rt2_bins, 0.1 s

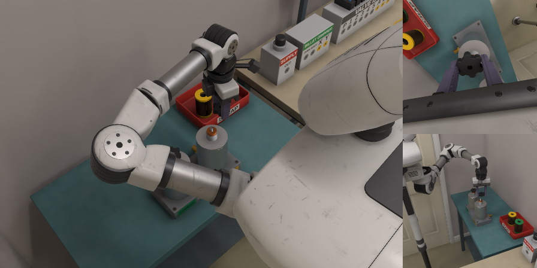R 583 -150 259, 0 0 -100, -94 35 0, 40. Base. Camera 63 401 1091, 46 -42 -78, -71 -70 -4

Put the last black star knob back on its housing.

0 128 133 122 128 128 142 252 128 128 128
